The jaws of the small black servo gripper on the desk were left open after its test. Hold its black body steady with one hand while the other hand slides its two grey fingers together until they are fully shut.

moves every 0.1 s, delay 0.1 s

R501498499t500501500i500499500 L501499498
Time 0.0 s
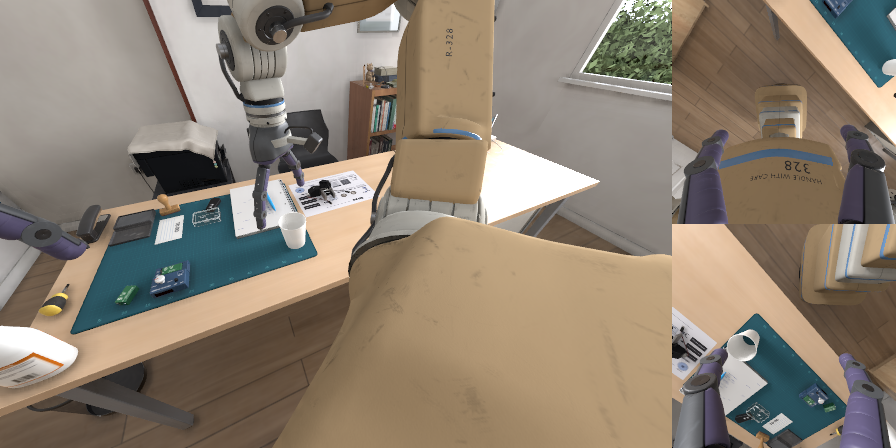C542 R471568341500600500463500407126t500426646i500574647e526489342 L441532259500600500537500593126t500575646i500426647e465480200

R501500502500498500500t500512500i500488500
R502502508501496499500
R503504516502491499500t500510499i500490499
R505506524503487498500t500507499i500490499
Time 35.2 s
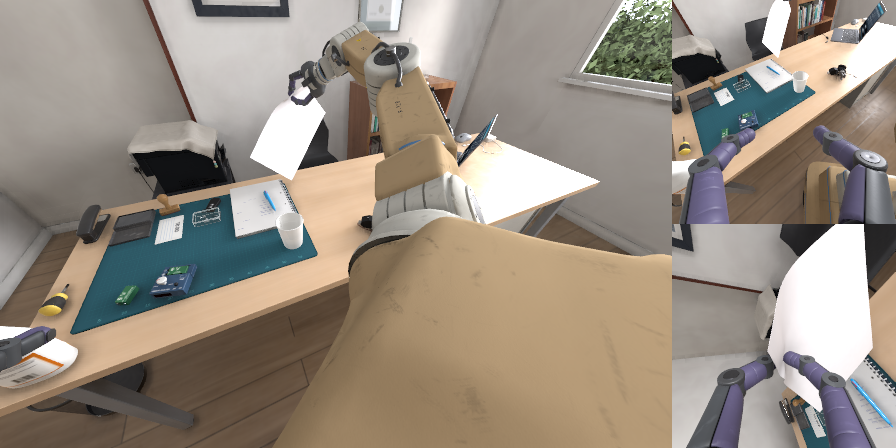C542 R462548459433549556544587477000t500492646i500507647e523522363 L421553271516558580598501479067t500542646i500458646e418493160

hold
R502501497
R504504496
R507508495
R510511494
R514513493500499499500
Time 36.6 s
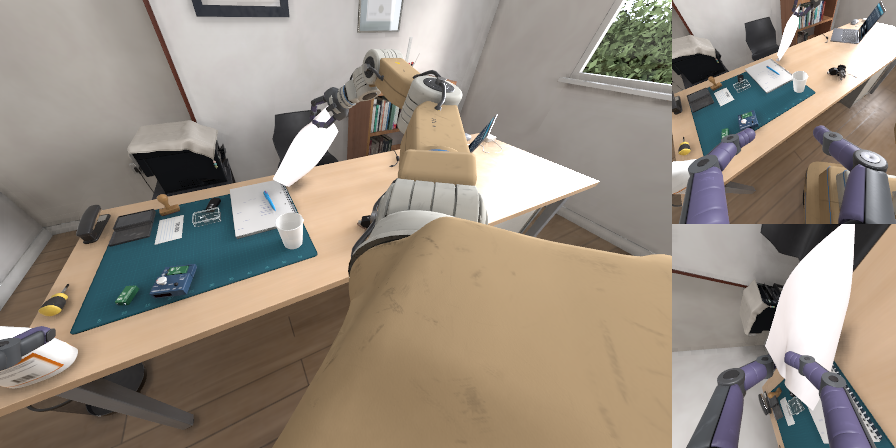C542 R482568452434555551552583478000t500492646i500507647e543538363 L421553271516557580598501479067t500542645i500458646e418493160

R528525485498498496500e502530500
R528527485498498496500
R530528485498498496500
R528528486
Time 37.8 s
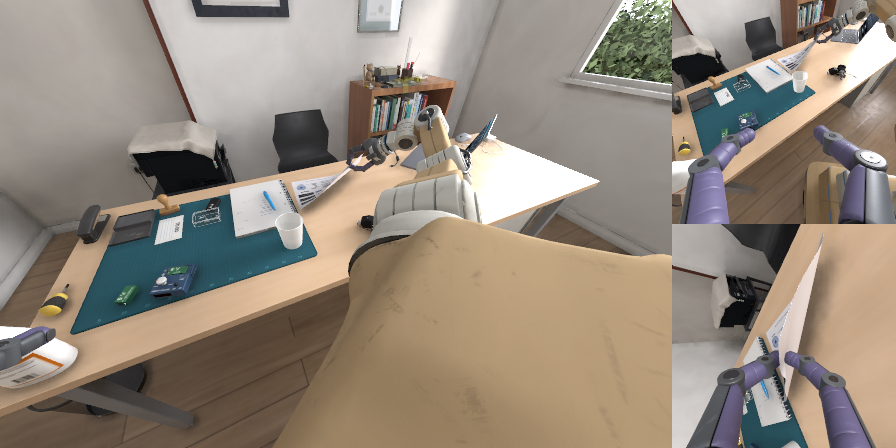C542 R514603439437562546559577477000t500492646i500507647e557563354 L421553271516558580598501479067t500542645i500458646e417493160

R518526492501501500500e513507490
R516523493501501501500e511505493
R515521493e508504494
R512518494500500501500e504502497
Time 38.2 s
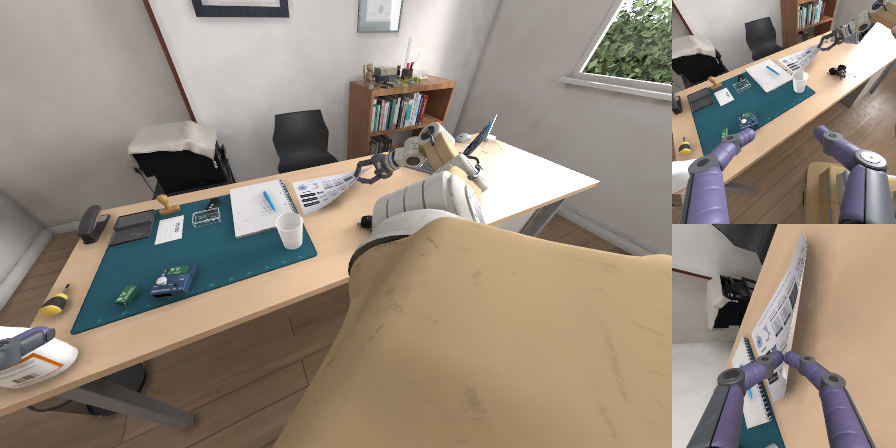C542 R520614437437562547559578477000t500492646i500507647e562566350 L421553271516558580598501479067t500542645i500458646e417493160

R510515495501500501500e504501498
R508511496501500501500e502501498
R506508496e501501499
R504505497e500500500
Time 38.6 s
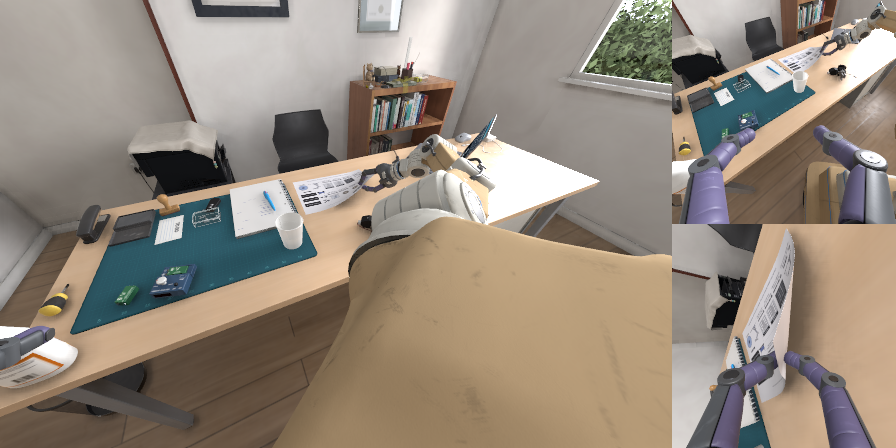C542 R524620435436561547558579478000t500492646i500507647e563566349 L421553271516557580598501479067t500542646i500458646e417493160

R503502498e501498500
hold
hold
hold
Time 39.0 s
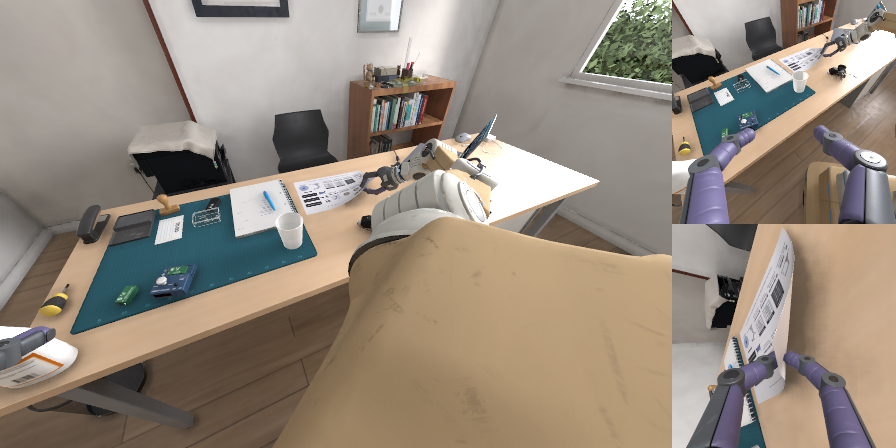C542 R525622435436561547558578478000t500492646i500507647e564566348 L421553271516558580598501479067t500542646i500458646e417493160

hold
hold
R500498499
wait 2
R500498499
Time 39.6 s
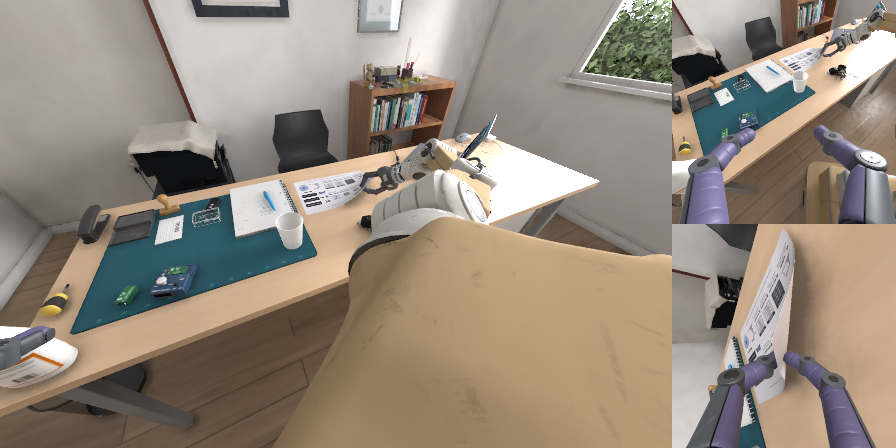C542 R525622435436561547558578478000t500492646i500507647e564566348 L421553271516558580598501479067t500542646i500458646e417493160

hold
Ri500480490
Rt500509495i500487493
Rt500497499i500501498
Rt500490500i500511500
Rt500488500i500513500
Ri500511501
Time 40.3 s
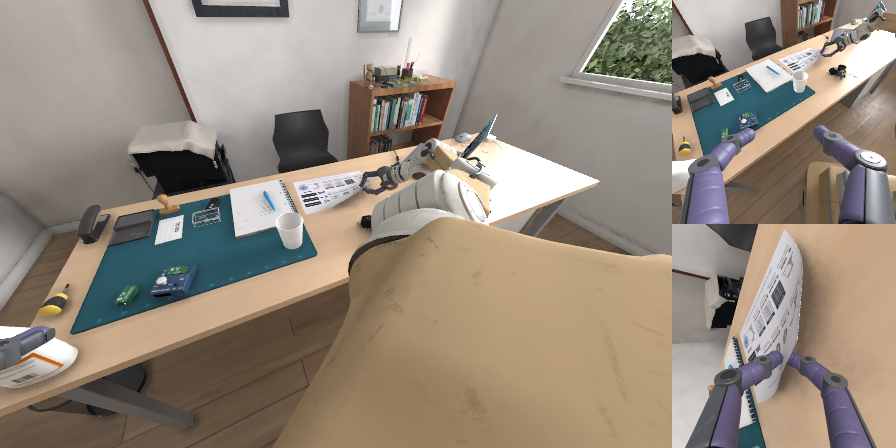C542 R525622435436561547558578478015t500483646i500515646e564566349 L421553271516558580598501479067t500542646i500458646e417493160

Rt500497500i500505500
hold
R501498497t500499500i500502500
R502498493
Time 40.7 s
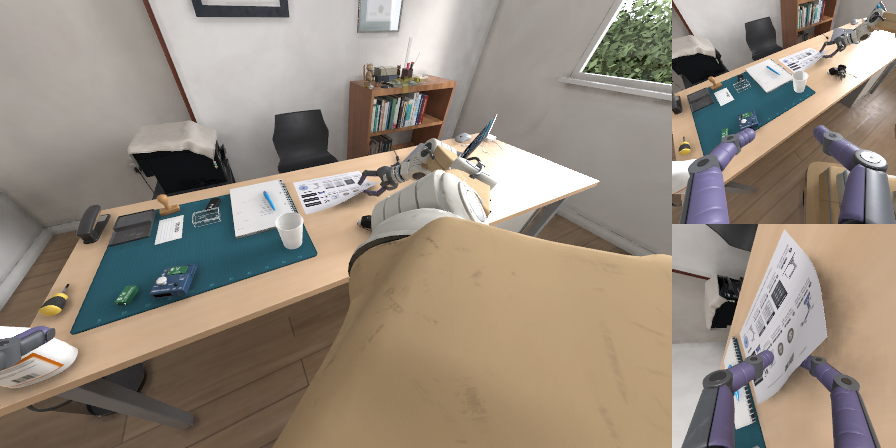C542 R525622435436561547558578478023t500480646i500519646e564566348 L421553271516558580598501479067t500542645i500458646e417493160

R505497488499500499500
R508496481499500498500t500499500
R510495476499500497500
R511489476499500497500
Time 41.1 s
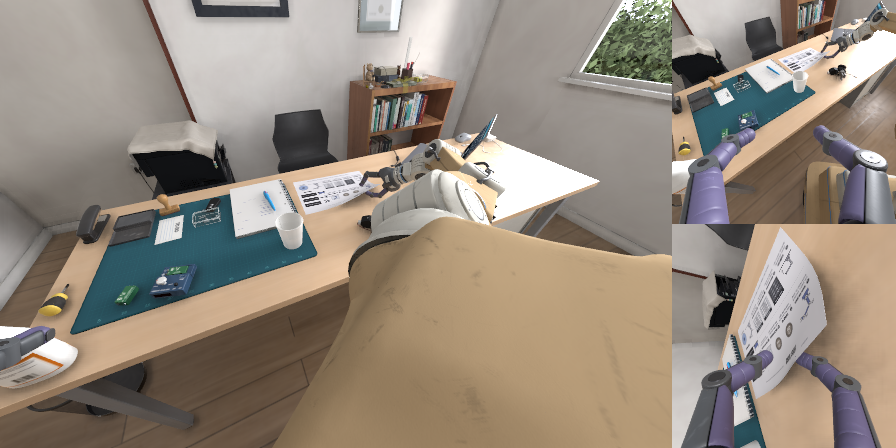C542 R527622430437563547560577477026t500479646i500521646e570568342 L421553271516558580598501479067t500542645i500458646e417493160

R510482477498499496500
R507477483498499496500
R504477489499499497500
R502481494499500498500
